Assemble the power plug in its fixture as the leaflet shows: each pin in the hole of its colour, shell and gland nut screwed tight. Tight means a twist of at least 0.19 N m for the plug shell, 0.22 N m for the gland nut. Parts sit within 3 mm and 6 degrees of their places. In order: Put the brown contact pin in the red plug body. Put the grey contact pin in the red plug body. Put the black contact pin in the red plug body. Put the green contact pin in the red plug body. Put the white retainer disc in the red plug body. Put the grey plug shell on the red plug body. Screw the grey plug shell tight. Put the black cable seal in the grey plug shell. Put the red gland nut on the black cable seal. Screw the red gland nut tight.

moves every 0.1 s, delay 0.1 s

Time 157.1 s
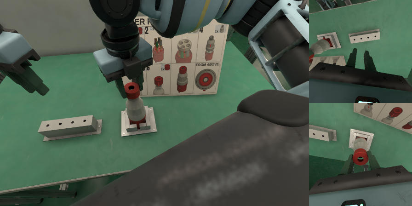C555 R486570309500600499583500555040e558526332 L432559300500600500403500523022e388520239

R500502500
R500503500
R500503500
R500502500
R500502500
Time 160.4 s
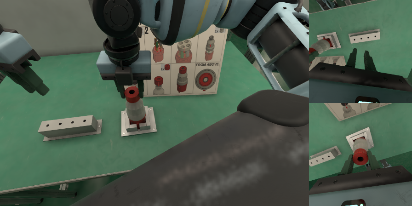C555 R485574309500600500600500491040e558528332 L432559300500600500403500523022e388520239

R500502500500528501500
R500501500500528500500
R499501500500528500500
R499502500500528500500
R499502500500527500500
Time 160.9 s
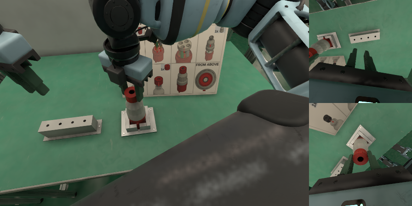C555 R485574309500600500582500443040e558527332 L432559300500600500403500523022e388520239

R499501500500528500500
R499501500500528501500
R500501500500527501500
R500502500500527500500
R500502500500528500500
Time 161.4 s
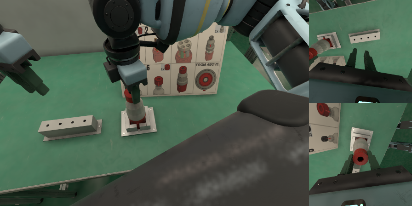C555 R485574309500600500538500408040e559526332 L432559300500600500403500523022e388520239

R499501500500528500500
R499501500500528500500
R500501500500528500500
R500502500500528500500
R500502500500527500500
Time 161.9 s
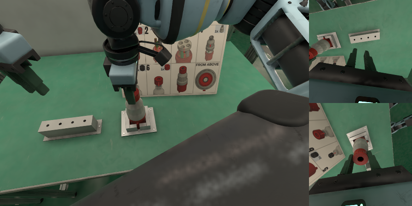C555 R485574309500600501492501400040e559525332 L432559300500600500403500523022e388520239

R500501500500527500500
R500501500500528500500
R500501500500528500500
R500502500500528500500
R499501500500528500500
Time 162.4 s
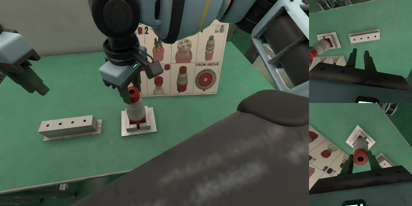C555 R485574309500600501440501420040e559524331 L432559300500600500403500523022e388520239

R499501500500528500500
R500502500500527500500
R500502500500527501500
R500501500499528501500
R499501500499528500500
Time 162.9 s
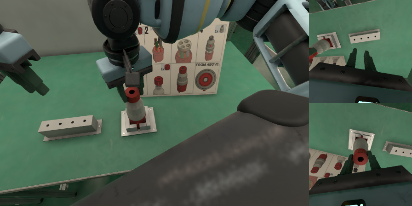C555 R485574309500600501410500456040e559522331 L432559300500600500403500523022e388520239

R499501501500528500500
R500501500500527500500
R500502500500527501500
R500501500500528501500
R499501500500528500500
